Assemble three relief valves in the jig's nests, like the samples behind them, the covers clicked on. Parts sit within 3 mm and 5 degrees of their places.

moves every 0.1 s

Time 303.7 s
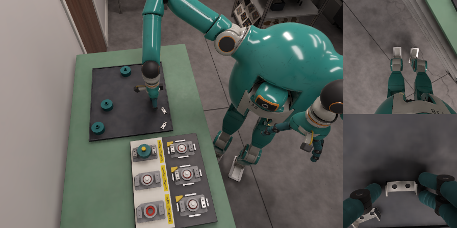C558 R481724404500600501484499599042t500470646i512529647m488529647e490619461 L588653319499600500413499549126t500575645i512426647m488426647e653622293

R500499500
Rt500506500i500495500m500495500
Rt500505500i500495500m500495500
Rt500501500i500495500m500499500
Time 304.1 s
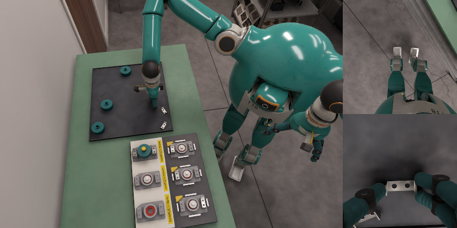C558 R481724404500600501484499599032t500476646i512524647m488525647e490619461 L588653319499600500413499549126t500575645i512426647m488426647e653622293

Rt500503498i500498499m500498499
Ri500499499
Ri500500499
Rt500503500
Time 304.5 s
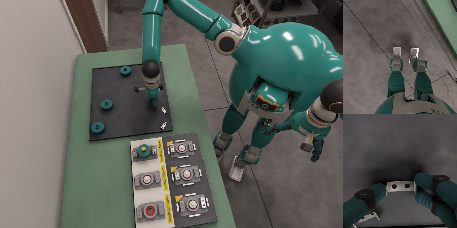C558 R481724404500600501484499599032t500476645i512524647m488525646e490619461 L588653319499600500413499549126t500575645i512426647m488426647e653622293

hold
hold
hold
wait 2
R500498500
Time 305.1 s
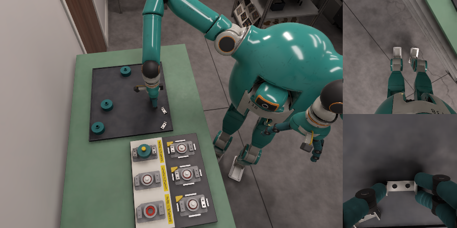C558 R481724404500600501484499599032t500476646i512524646m488525646e490619461 L588653319499600500413499549126t500575645i512426647m488426647e653622293

R500495500
R500490500
R501486500
R501484500
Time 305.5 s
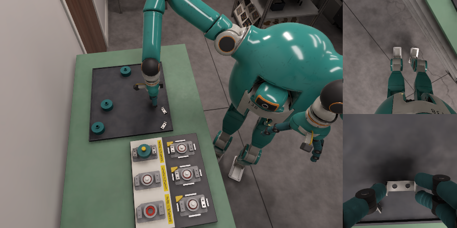C558 R481720404500600501484499599032t500476646i512525646m488525646e492616462 L588653319499600500413499549126t500575645i512426647m488426647e653622293

R500484500e507491505
R500488500
R500494500
hold
